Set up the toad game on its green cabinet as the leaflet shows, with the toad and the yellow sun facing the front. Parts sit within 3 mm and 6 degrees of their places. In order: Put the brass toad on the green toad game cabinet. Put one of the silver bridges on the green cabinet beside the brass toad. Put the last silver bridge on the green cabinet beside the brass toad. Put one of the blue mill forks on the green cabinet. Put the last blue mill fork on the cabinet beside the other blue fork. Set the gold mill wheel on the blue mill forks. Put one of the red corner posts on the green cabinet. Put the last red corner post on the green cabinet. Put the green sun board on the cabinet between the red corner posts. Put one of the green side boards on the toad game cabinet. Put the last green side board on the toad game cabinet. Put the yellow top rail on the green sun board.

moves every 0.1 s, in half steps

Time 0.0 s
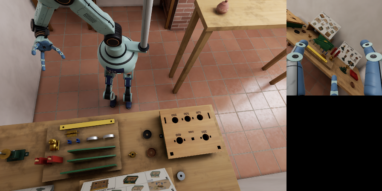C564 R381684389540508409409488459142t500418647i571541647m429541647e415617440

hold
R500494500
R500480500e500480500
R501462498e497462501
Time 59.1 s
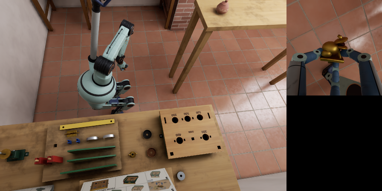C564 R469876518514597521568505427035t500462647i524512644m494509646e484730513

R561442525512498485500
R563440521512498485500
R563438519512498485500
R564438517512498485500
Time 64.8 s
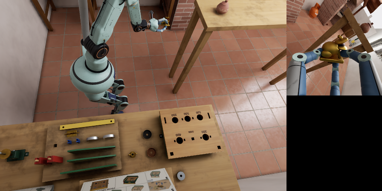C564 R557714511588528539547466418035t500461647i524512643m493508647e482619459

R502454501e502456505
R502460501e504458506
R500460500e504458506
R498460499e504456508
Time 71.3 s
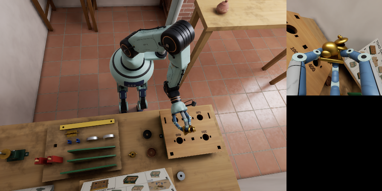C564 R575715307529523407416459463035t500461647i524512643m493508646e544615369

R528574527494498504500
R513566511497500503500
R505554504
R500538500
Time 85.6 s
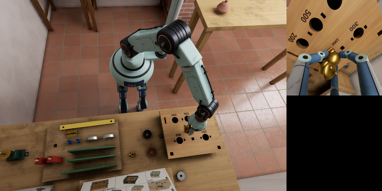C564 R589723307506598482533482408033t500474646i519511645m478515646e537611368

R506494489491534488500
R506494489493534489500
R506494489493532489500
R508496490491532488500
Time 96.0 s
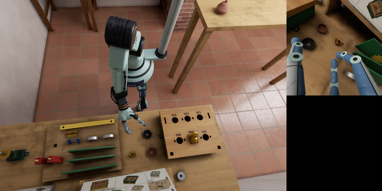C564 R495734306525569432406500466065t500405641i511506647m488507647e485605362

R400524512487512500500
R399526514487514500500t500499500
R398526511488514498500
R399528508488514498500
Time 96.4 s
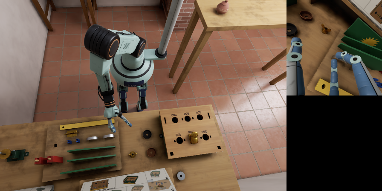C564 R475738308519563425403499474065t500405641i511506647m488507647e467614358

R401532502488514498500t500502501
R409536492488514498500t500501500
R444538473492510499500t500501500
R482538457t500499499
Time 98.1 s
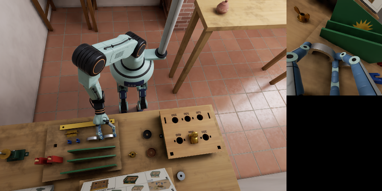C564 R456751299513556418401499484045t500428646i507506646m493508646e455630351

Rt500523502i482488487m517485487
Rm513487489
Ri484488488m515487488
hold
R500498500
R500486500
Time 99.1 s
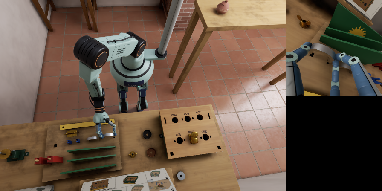C564 R458743299512556418401499484043t500429646i506505646m495508645e459622355

R586456491i485487488
R603462491501500498500
R607468493
R606470494503498499500
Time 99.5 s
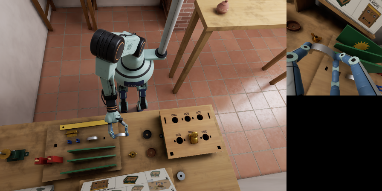C564 R479734297512556418401500485043t500429646i506505646m495508645e477613355

R607470493
R607470493503498499500
R608472495503498499500t500521502i486486489
R606472496503498499500
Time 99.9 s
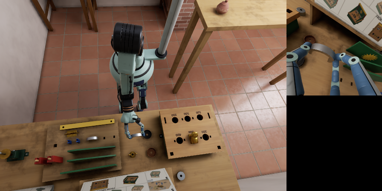C564 R502728296513558419401501484043t500429646i506505646m495508645e496606360

R608472497501498496500
R609470500
R608472501499496497500
R607472503499496497500
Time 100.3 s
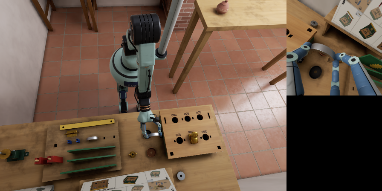C564 R523722296515558420401502484043t500429646i506505646m496507645e509602367

R609474506499498497500
R608476508497498497500
R610474508
R608476508499498497500i487485489
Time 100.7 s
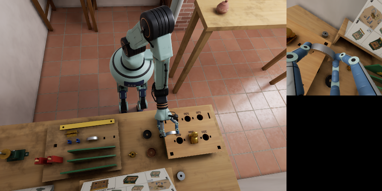C564 R549716298517556419402504482043t500429646i506505646m496507645e520600373

R608476508
R609476506500498496500
R609476504501496496500
R609480504503496497500
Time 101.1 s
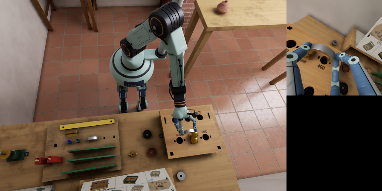C564 R573711300519556419402505481042t500429646i507505646m496507645e529601378

R611484505504498495500
R611492505
R608506501502500501500
R595534497500504506500
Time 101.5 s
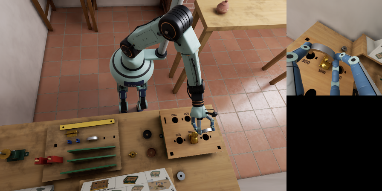C564 R597710301519558421402507481042t500429646i507505646m496507645e540605379

R579562495498506512500
R545576493498506512500
R518576496499504508500
R503562499499502504500t499521502i488485489
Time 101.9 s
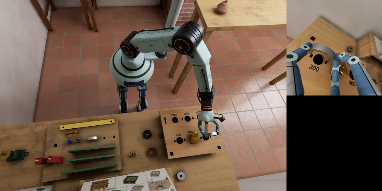C564 R608724299511558419401499486042t500429646i507505646m496507645e555619374

R498544499
R498522499
hold
R500500500
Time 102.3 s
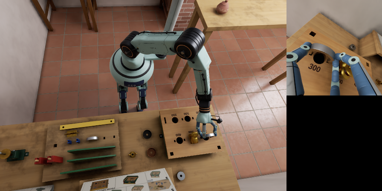C564 R608730299510558419401498486042t500429646i507504646m496507645e557623373

hold
hold
R500502500
R497504501499502502500
R497506501
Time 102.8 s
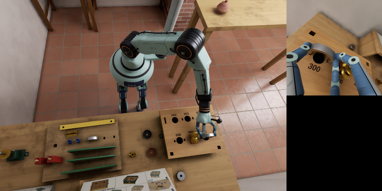C564 R608731299509558419401497487042t500429646i507504646m496507645e558624373

R500506500t499521502i489485490
R500508500
R500510500
R500510500
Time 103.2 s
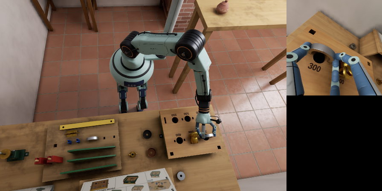C564 R608733299509558419401497487042t500428645i507504646m496507645e559625372

R500510500
R500510500
R498510499
R498510499
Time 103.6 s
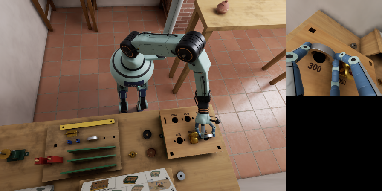C564 R608735299509558419401497487042t500428645i507504646m496507645e559627371

R500510500
R500506500
hold
hold
Rt500497500i502500499m495498500
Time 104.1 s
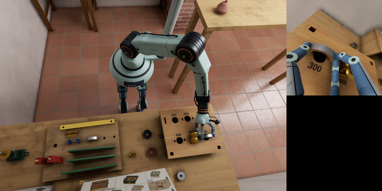C564 R608736299509557419401498487043t500428645i507504646m497507644e560628371

Rt500499501i504503500m492500502
Rt500501502i504503500m492500502
Ri504503500m490499503
Rt500503503i505503500m489497502
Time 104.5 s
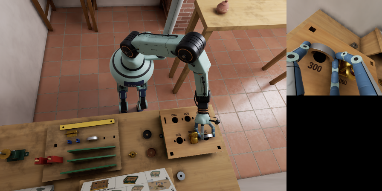C564 R608736299509558419401498487052t500426646i512507645m489509646e560628371

Rt500501502i503501500m489497502
Rt500499501m490496501
hold
Rt500489496m502500499
Rt500485494m505500499
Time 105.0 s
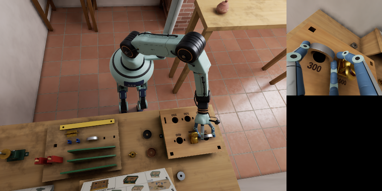C564 R607736299509558419401497487058t500422647i514508645m485507647e560627371

Rt500485493m506500498
Rt500493497m506499499
R500498500m504498499
R495488507t500500501m501497500
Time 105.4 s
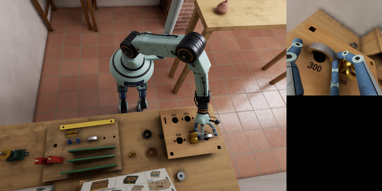C564 R608736299509558419401497487064t500408641i514508645m490509646e560628371

R491478514t500499500m497496500
R492466521t500499500m495498500
R495458532i499500501m496501501
R479448546t500500501
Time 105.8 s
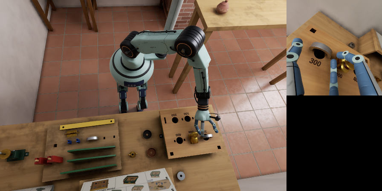C564 R606729304510558419401498487066t500407641i514508646m487505646e557621375

R457446552503498499500m500502501
R429464538503496497500t500499500
R404482518t500497499
R394500497500500500500t500498499
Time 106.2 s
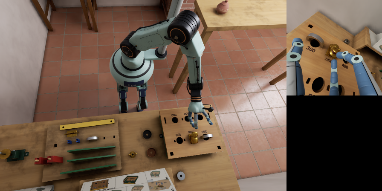C564 R592721312512558420401499484067t500406642i513508646m487507647e546609380

R392508486
R396514481t500502500
R395516478t500501500
R398520477501500503500t500499500
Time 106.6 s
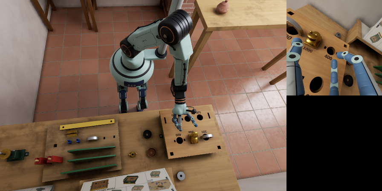C564 R569724308513558420401499484066t500407641i513508646m487507647e537606374

R395520478
R394520480502500501500
R396520481503500499500t500502501
R394520482503500499500
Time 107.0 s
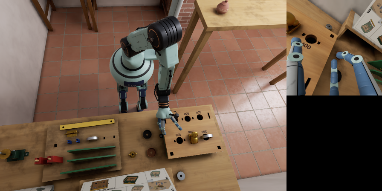C564 R546728303513559420401499483067t500405641i513508646m487507647e525607366

R395518483503500499500
R395518485503500499500t500499499
R396516487
R393514490502500501500
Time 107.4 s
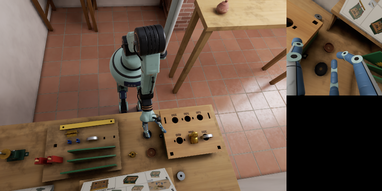C564 R523732300514561422401500483067t500406641i513508646m487507647e511608359

R393514495
R391514500
R394512504500500500500
R395510508
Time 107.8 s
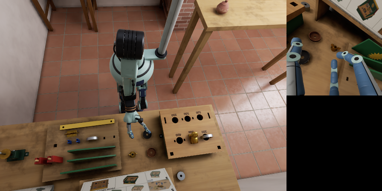C564 R500735299514561422402500483067t500405641i513508646m487507647e493611355

R395510515
R396510517497502501500
R393510518497504501500
R395510519497504501500
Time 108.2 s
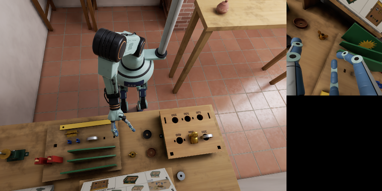C564 R477737302513560421401500484067t500405641i513508646m487507647e475613356

R396510522496504500500
R395512519496502500500
R395512515496502500500
R393514507496502500500
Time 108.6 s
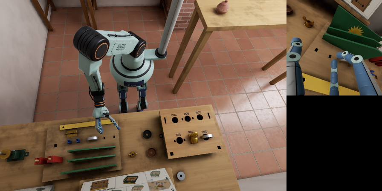C564 R454739306512557419401499485067t500405641i513508646m487507647e457618361

R396518500496500500500
R395524491
R407528481
R443534464500500500500
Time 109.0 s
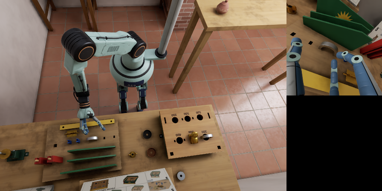C564 R432744304512556418401499485067t500405641i513508646m487507647e443626364

R481536454
R501530456500500500500
R504522467
R502512484
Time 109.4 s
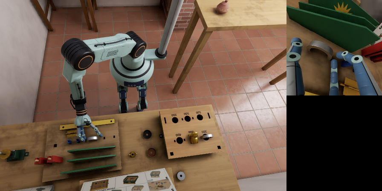C564 R430751295513556418401499484067t500405641i513508646m487507647e442633359

hold
hold
R504500500t500513505i497498500m503498500
R508500501t500525505
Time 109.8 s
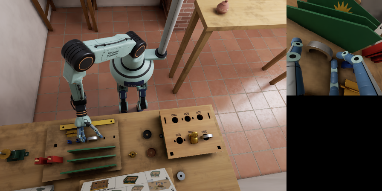C564 R430751295513556418401499484067t500406641i513508646m487507647e442633358

R508500501
R504500500t500522501
R503500499t500511501i496498498m507495496
Rt500515502i489493493m515488490
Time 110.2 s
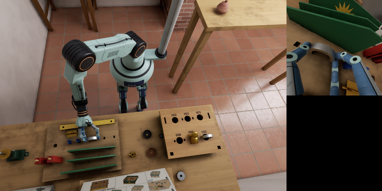C564 R432751295513556418401499484049t500428645i510506646m490510648e443633358

Rt500521502i481489487m522482483
Rt500523502i482489488
Rt500524502i483491489m514484488
Ri484490489m514487488
